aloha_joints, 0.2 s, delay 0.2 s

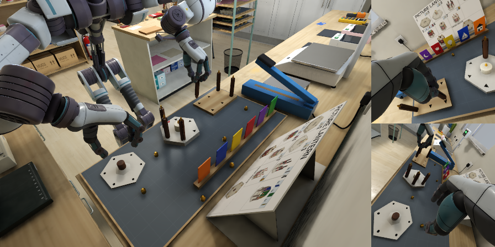R joints 93 57 -52 89 105 -83 -52, 742 -326 213, 0 0 -100, 17 99 0, 62, tips 21 17 153, 30 99 155, 5 99 155. L joints 127 51 -105 135 51 -85 98, 602 136 171, 0 0 -100, -98 -17 0, 1, tips 22 -46 152, 30 -59 152, 5 -76 155. Torso joints 427. Base. Camera 1161 -437 610, -57 49 -66, 70 71 -7
[2.210, 0.898, -1.830, 2.363, 0.882, -1.477, 1.718, 0.01, 0.022, -0.046, 0.152, 0.030, -0.059, 0.152, 0.005, -0.076, 0.155, 1.617, 0.988, -0.903, 1.549, 1.833, -1.455, -0.913, 0.52, 0.021, 0.017, 0.153, 0.030, 0.099, 0.155, 0.005, 0.099, 0.155, 0.427, 0.000, 0.000, 0.000]

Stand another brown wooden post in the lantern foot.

[2.188, 0.700, -1.804, 2.305, 0.924, -1.619, 1.919, 0.00, 0.024, -0.069, 0.143, 0.029, -0.047, 0.146, 0.006, -0.063, 0.150, 1.616, 0.989, -0.902, 1.550, 1.834, -1.453, -0.914, 0.52, 0.021, 0.017, 0.153, 0.030, 0.098, 0.155, 0.006, 0.099, 0.154, 0.427, 0.000, 0.000, 0.000]
